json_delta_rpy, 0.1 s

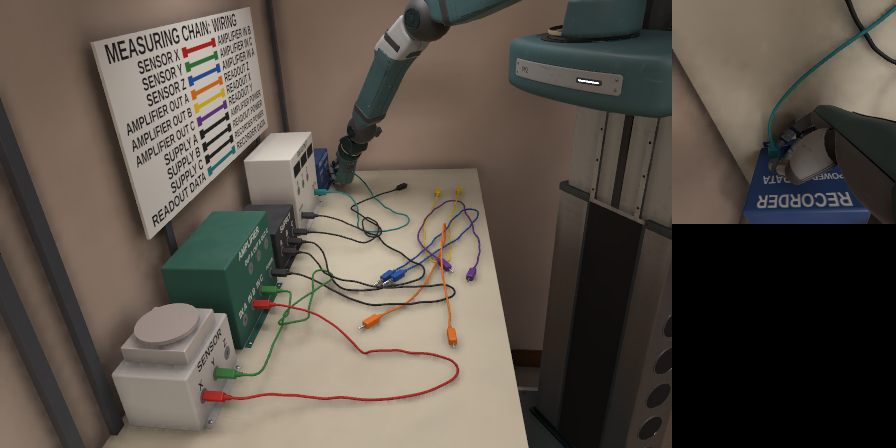R 263 -710 45, 15 -96 -24, 13 25 -96, 4, tips 16 35 124, 24 65 126, 5 44 117. Base. Camera 711 652 567, -28 -86 -44, -93 35 -9

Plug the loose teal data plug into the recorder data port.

{"arm": {"position": {"x": -0.4, "y": -0.2, "z": 0.3}, "rotation": {"roll": 4.0, "pitch": -0.8, "yaw": -3.2}, "grip": 0.24, "index": {"index_x": 0.5, "index_y": -3.6, "index_z": -0.1}, "middle": {"middle_x": 0.1, "middle_y": 6.8, "middle_z": 1.9}}}
